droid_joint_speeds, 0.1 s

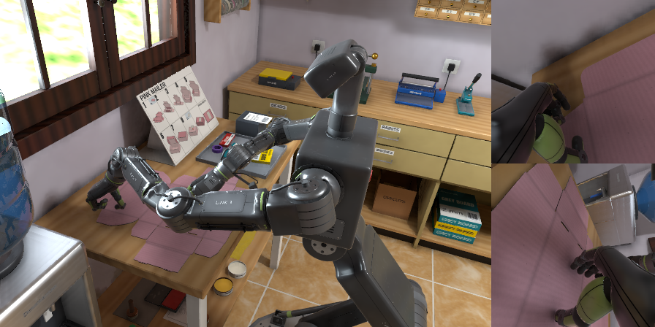R joints 54 39 -76 124 29 -59 2, 432 -34 839, 50 -10 -86, 25 97 4, 70, tips 15 4 124, 21 89 126, 4 89 125, -12 90 122, -28 90 109. L joints 72 6 -66 45 38 -72 53, 681 91 839, -10 -3 -99, -96 -27 11, 28, tips 16 -17 107, 16 -76 107, 6 -44 74, -10 -40 66, -22 -39 60. Torso joints 378. Base. Camera -27 911 1644, 26 -82 -52, -94 -33 5

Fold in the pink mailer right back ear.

[0.15, 0.02, 0.07, 0.11, 0.19, -0.13, -0.01, 0.31, 0.000, 0.000, 0.000, 0.000, 0.000, 0.000, 0.000, 0.000, 0.000, 0.000, 0.000, 0.000, 0.000, 0.000, 0.000, -0.04, 0.25, -0.06, 0.52, -0.12, 0.04, -0.02, 0.71, 0.000, 0.000, 0.000, 0.000, 0.000, 0.000, 0.000, 0.000, 0.000, 0.000, 0.000, 0.000, 0.000, 0.000, 0.000, 0.000, 0.000, 0.000, 0.00]
